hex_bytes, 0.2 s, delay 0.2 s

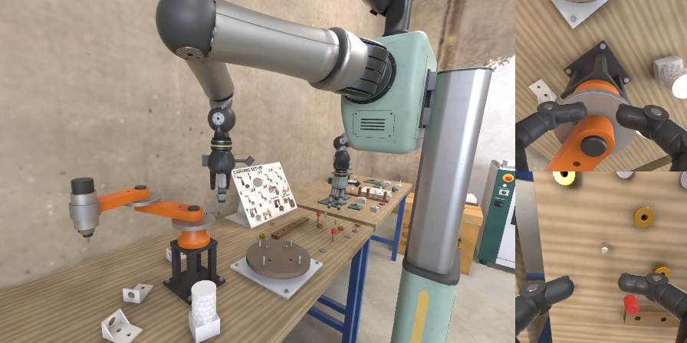R 427 386 1187, 3 100 -3, -52 -1 -86, 36, tips 0 -32 129, 23 103 129, 0 22 131, -23 103 129. L -100 224 693, 0 100 0, 18 0 -98, 23, tips 0 22 129, 23 -102 129, 0 -19 131, -23 -102 129. Base. Camera 496, 1 19 98, 100 -4 0

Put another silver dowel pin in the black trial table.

7EE7FB8F680D7CB7C4CEA8008187FF8008008008008008008008008007FB801802800800800D0C800800800800800800800800800800800800800800800
